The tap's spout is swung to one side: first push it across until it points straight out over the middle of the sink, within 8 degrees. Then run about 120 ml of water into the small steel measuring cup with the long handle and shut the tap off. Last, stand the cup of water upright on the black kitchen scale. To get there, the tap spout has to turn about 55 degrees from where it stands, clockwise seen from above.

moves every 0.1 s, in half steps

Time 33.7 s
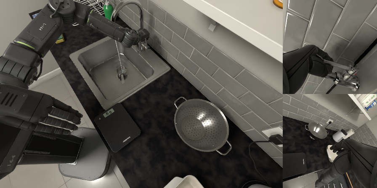C563 R452571275500600500599500486081t513490603i518589604m503589605r489590602l476588586e408524203 L505646421503587549425535443000t512456600i519453606m503463603r489462602l477460592e418581390

hold
hold
hold
hold
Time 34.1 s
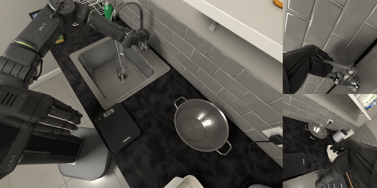C563 R452571275500600500599500486081t513490603i518589604m503589605r489590602l476588586e408524203 L505646421503587549425535443000t512456600i519453606m503463603r489462602l477460592e418581390

hold
hold
hold
hold
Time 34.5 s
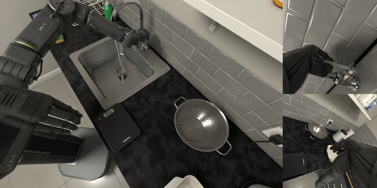C563 R452571275500600500599500486081t513490603i518589604m503589605r489590602l476588586e408524203 L505646421503587549425535443000t512456600i519453606m503463603r489462602l477460592e418581390

hold
hold
hold
hold
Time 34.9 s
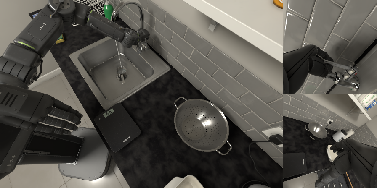C563 R452571275500600500599500486081t513490603i518589604m503589605r489590602l476588586e408524203 L505646421503587549425535443000t512456600i519453606m503463603r489462602l477460592e418581390

hold
hold
hold
hold
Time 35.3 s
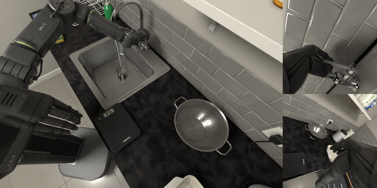C563 R452571275500600500599500486081t513490603i518589604m503589605r489590602l476588586e408524203 L505646421503587549425535443000t512456600i519453606m503463603r489462602l477460592e418581390

hold
hold
hold
hold
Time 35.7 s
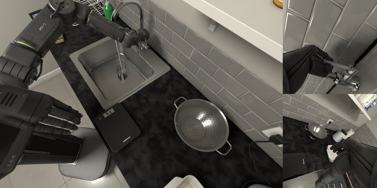C563 R452571275500600500599500486081t513490603i518589604m503589605r489590602l476588586e408524203 L505646421503587549425535443000t512456600i519453606m503463603r489462602l477460592e418581390

hold
hold
hold
hold
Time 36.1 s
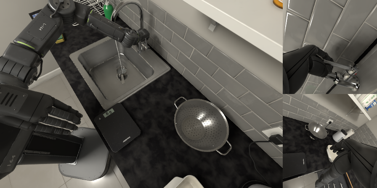C563 R452571275500600500599500486081t513490603i518589604m503589605r489590602l476588586e408524203 L505646421503587549425535443000t512456600i519453606m503463603r489462602l477460592e418581390

hold
hold
hold
hold
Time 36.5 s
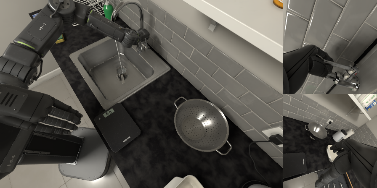C563 R452571275500600500599500486081t513490603i518589604m503589605r489590602l476588586e408524203 L505646421503587549425535443000t512456600i519453606m503463603r489462602l477460592e418581390

L505498487499502502500
L515496494492502509500
L524492502488502518500
R501500494 L532492509484502521500
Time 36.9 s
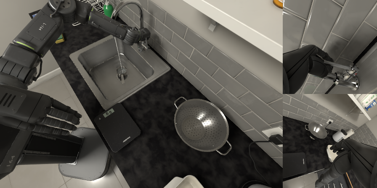C563 R451571274500600500599500486081t513490603i518589604m503589605r489590602l476588586e408524203 L506645423497589545423527442000t512456600i520454605m503463603r489462602l477460592e420579389

L536494509484502521500
L530494503488502514500
L520496497492502510500
L514496492
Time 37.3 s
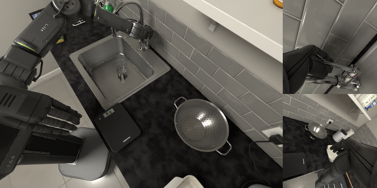C563 R451571275500600500599500486081t513490603i518589604m503589605r489590602l476588586e408524203 L509645425490591539421517441000t512457600i519456605m503463603r489462602l477460592e427576385

R503500495
hold
hold
hold
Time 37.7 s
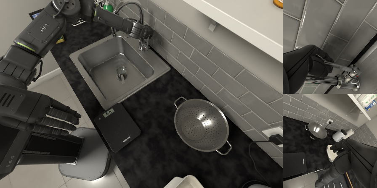C563 R451571274500600500599500486081t513490603i518589604m503589605r489590602l476588586e408524203 L509645425490591539421517441000t512457600i519457604m503463603r489462602l477460592e427576385

L504500497
hold
L505500496
Lt504484492i497513494m501505498
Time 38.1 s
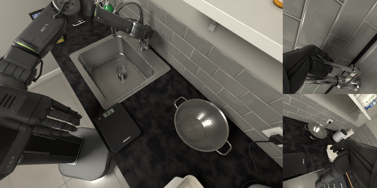C563 R452571274500600500599500486081t513490603i518589604m503589605r489590602l476588586e408524203 L509645425490591539421517441000t512457600i519457604m503463603r489462602l477460592e427576385

Lt504486493i497512495
L506498494t502493497i499505498m501502499
Lt500500499i501500500m500500499
Lt500501499i502499499m500499499r500499500l500499500
